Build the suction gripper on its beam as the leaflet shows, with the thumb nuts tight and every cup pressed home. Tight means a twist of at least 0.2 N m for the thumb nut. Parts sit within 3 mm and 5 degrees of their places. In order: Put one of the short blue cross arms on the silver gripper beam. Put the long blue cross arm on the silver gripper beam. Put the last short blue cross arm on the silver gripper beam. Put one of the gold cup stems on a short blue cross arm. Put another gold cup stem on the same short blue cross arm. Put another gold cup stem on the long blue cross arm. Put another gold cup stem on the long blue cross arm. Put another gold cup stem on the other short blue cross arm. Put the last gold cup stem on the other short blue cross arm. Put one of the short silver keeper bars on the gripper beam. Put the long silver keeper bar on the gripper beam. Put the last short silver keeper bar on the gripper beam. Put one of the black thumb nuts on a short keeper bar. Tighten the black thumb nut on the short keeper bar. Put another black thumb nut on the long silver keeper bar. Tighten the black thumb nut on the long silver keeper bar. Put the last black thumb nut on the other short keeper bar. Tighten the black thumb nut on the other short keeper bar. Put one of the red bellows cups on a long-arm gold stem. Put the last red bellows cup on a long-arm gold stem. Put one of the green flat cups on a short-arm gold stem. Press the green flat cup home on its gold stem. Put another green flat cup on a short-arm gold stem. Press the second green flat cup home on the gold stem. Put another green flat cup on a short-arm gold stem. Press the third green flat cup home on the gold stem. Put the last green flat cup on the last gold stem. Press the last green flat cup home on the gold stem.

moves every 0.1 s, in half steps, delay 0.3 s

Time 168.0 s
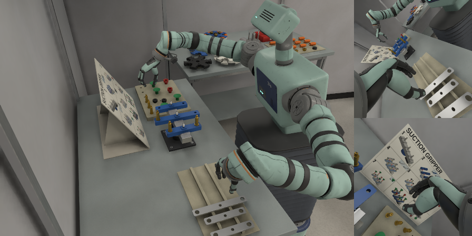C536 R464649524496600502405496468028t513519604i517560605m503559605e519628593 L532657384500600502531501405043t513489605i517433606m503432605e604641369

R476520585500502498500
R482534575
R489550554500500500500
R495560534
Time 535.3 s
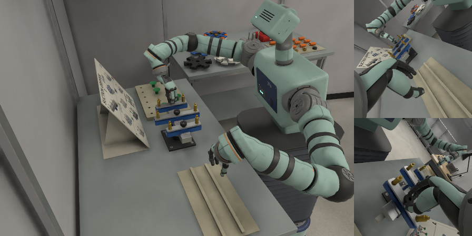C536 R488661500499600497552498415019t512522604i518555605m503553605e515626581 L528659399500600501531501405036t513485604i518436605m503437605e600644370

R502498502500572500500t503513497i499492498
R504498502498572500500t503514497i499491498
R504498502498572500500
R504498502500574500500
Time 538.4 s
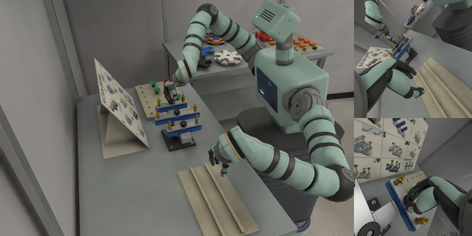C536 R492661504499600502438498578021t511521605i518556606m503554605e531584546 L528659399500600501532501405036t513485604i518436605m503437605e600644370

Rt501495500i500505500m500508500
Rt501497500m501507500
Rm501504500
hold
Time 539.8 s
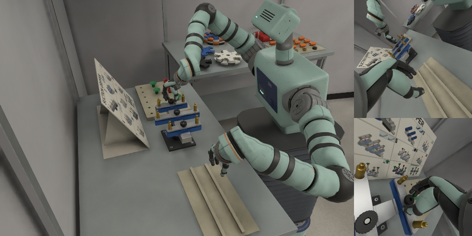C536 R491661504499600503420498560033t513517604i518562606m504562605e529585553 L528659399500600502531501405036t513485604i518436605m503437605e600644370

R502498504498410500500
R500498504500410500500
R502498502500410498500
R502498502498410498500
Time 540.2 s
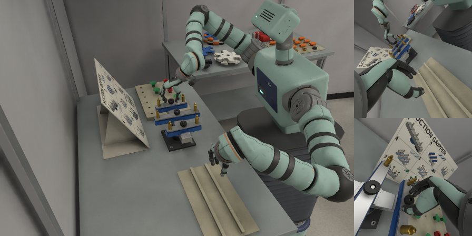C536 R489661504498600502400498493033t513517604i518562606m504562605e524595577 L528659399500600502531501405036t513485604i518436605m503437605e600644370

R500498502498410498500
R500498504498410498500
R500498502498410498500
R502498500498410498500
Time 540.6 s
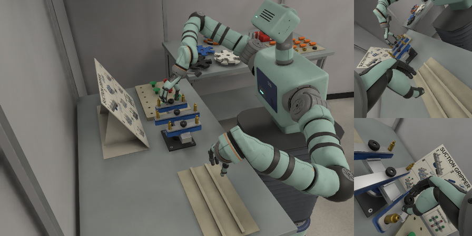C536 R488661503497600501422498437033t513517604i518562606m504562605e524604588 L528658399500600502531501405036t513485604i518436605m503437605e600644370

R502498500498410498500
R502498500498410498500
R502498500498416498500
R504498500500428498500
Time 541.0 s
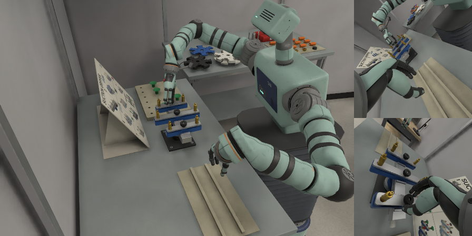C536 R487661502497600499488499401033t513517604i518562606m504562605e520618591 L528658399500600501532501405036t513485604i518436605m503437605e600644370

R504498500500444498500
R504496502500460498500
R504496502500476500500
R502496502500490500500
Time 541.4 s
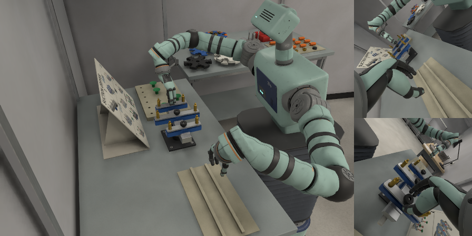C536 R488661500498600497541498409033t513517604i518562606m504562605e516624584 L528659399500600501531501405036t513485604i518436605m503437605e600644370

hold
R502498502
hold
Rt500506500i500494500m500495500
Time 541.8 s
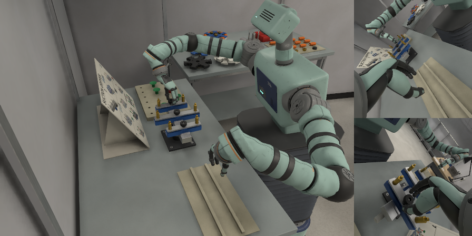C536 R488661500500600497559498419033t513517604i518562606m504562605e515625579 L528659399500600501531501405036t513485604i518436605m503437605e600644370

hold
Ri500494500m500495500
Ri500494500m500494500
Rt500499500i500494500m500495500
Ri500499500m500494500
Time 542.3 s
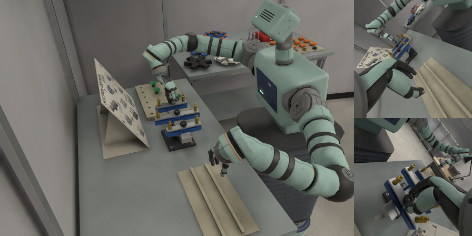C536 R488661500500600497559498419024t513521605i518557606m504558605e515625579 L528659399500600501531501405036t513485604i518436605m503437605e600644370

Rm500494500
Rt500505499i500494498m500499499
R502498504500504500500t501511498i499491498m500499499
R502498504500514500500t501515497i499489497m500497498e504492508
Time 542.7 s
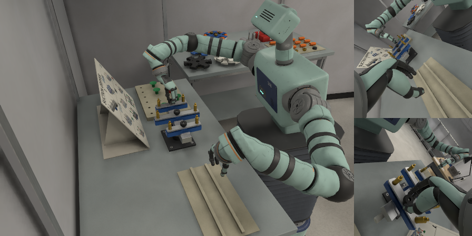C536 R488661500500600497559498419022t512520605i518555606m504553606e515625579 L528659399500600502531501405036t513485604i518436605m503437605e600644370

R502498504500528500500t501511498i499491498
R502498504500540500500
R502498504500552500500t503511497i499490497
R502496504500566500500t504513497i499489497m500496498
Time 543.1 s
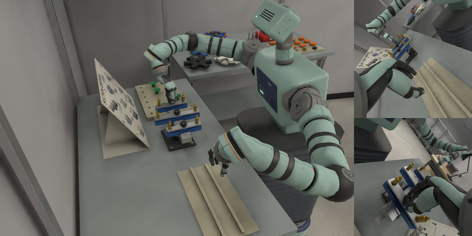C536 R488661500500600497552498415019t512522605i518554606m504553606e515624580 L528658399500600501531501405036t513485604i518436605m503437605e600644370

R502496504500572500500t504514496i500489496
R502496504500574500500
R504496504498574502500e521454519
R504496502498574502500
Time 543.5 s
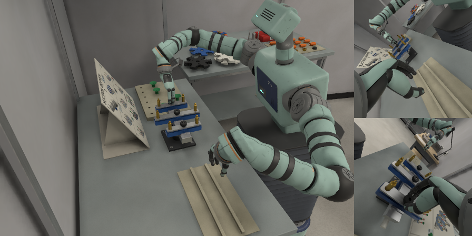C536 R487661501499600498511499401019t511522605i518554606m503552605e518621588 L528659399500600502531501405036t513485604i518436605m503437605e600644370

R504496502500574500500
R504496502500574500500
R504496502500574500500
R504496500500574500500
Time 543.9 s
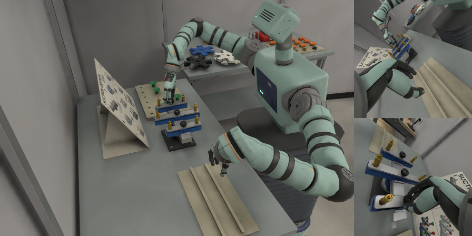C536 R487661502498600499457498410018t511522604i519554606m503552605e523612593 L528659399500600502531501405036t513485604i518436605m503437605e600644370

R504496500500574502500
R506496500500574502500
R504496500500574502500t506514497i498488497
R504496500500574500500
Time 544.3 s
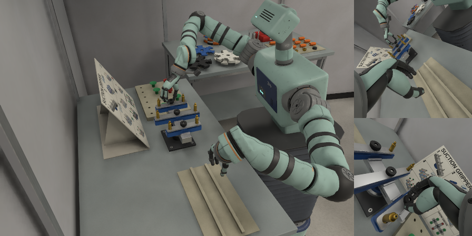C536 R488661504498600501412498453018t511522604i519554606m503552605e524600585 L528659400500600501531501405036t513485604i518436605m503437605e600644370

R504496500500574500500
R504498500502574502500
R502498500502576500500
R502498498502576500500
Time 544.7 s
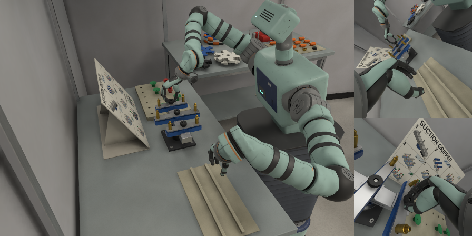C536 R489661505498600501400498500018t512523604i518554606m503552605e525594575 L528658400500600501531501405036t513485604i518436605m503437605e600644370

R502498498502568502500
R502498500500558502500
R502498500500546500500
R500498498500534500500
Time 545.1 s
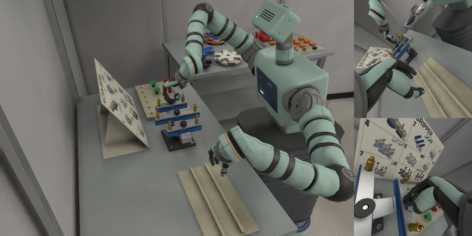C536 R491661505499600502419498558018t512522605i518554606m503552605e529585553 L528659399500600501531501405036t513485604i518436605m503437605e600644370

R500498498500522500500
hold
hold
hold
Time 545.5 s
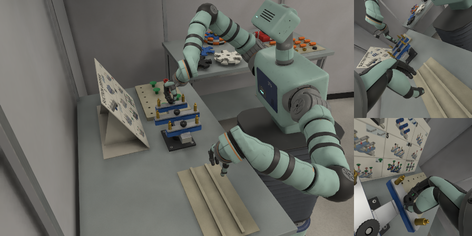C536 R492661504500600502437498578018t512522605i518554606m503553605e531584546 L528658399500600501531501405036t513485604i518436605m503437605e600644370

Rt502507498i500493498m500498499
Rt500501500i500499500m500499500
Rt500499500i500501500m500501500
Rt501498500i500502500m500502500
Rt501498500i500502500m500502500
Rt501497500i500502500m500503500
R502496502t500494500i500508499m501508500
Rt501497500i500506499m501508500
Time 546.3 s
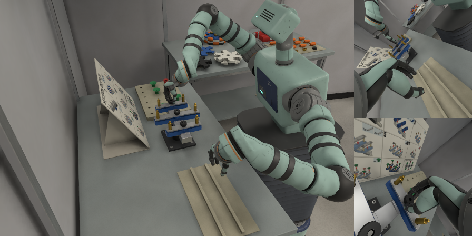C536 R492661504500600503438498578022t511521605i518556607m503554605e531584545 L528659399500600501531501405036t513485604i518436605m503437605e600644370

Ri500504499m501505500
Ri500500499m500501500
Rm500499500
R502500502
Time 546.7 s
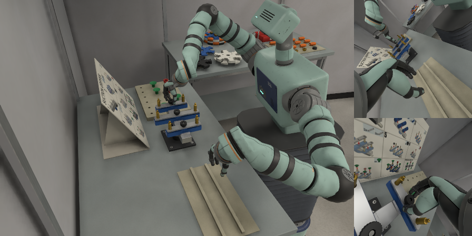C536 R491661504500600503438498578034t512516605i518563606m503563605e531584545 L528659399500600501532501405036t513485604i518436605m503437605e600644370

R502500502500494500500
R502498504500482500500
R502496504500466500500
R502496504500452500500
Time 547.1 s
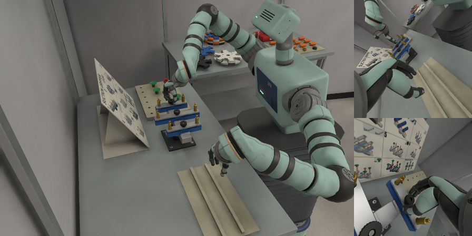C536 R491661504500600503436498577033t513516605i518562605m504562605e531584546 L528659399500600501531501405036t513485604i518436605m503437605e600644370

R502496504500436500500
R502498502500420500500
R502498502498414500500
R502498504498412500500
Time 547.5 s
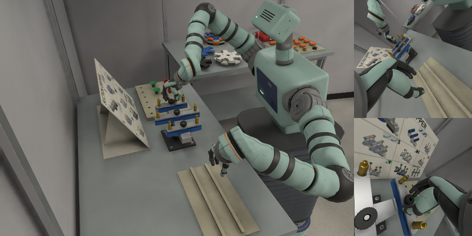C536 R491661504499600503413498549033t513516605i518562605m504562605e528585556 L528659399500600502531501405036t513485604i518436605m503437605e600644370

R502498504500410500500
R502496504500410500500
R502498504498410498500
R500498504498410498500
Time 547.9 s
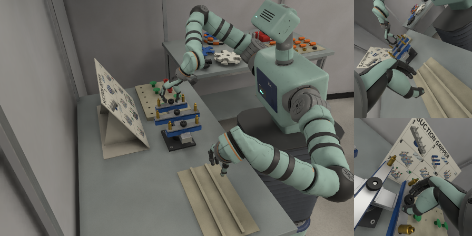C536 R489661504498600502400498493033t513516605i518562605m504562605e525592571 L528658399500600502531501405036t513485604i518436605m503437605e600644370

R500496502498410500500
R500498502498410498500
R500498502498410498500
R500498502498410498500
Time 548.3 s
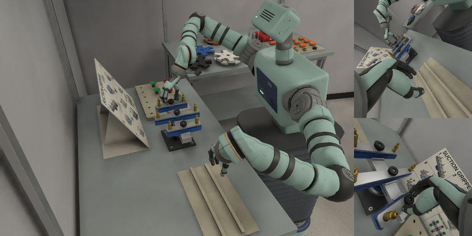C536 R488661503497600501428499431033t513516605i518562605m504562605e524603588 L528658399500600502531501405036t513485604i518436605m503437605e600644370

R502498502498410498500
R502498500498410498500
R502498500500416498500
R502498500500428498500e477522449
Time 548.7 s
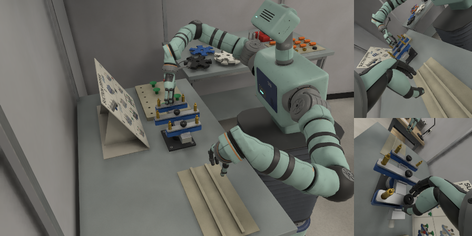C536 R487661502497600499496499400033t513516605i518562605m504562605e520617591 L528658399500600501532501405036t513485604i518436605m503437605e600644370

R504498500500444498500
R504496500500460500500
R504496502500474500500
hold
